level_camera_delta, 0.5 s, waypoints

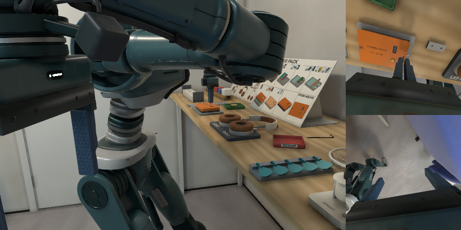R -118 124 227, 0 100 0, -28 0 -96, 110. L 182 276 1374, 0 100 0, 18 0 -98, 6. Base. Camera 1200, -1 24 97, 100 4 0

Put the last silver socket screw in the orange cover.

R500500500 L499508499500500500499
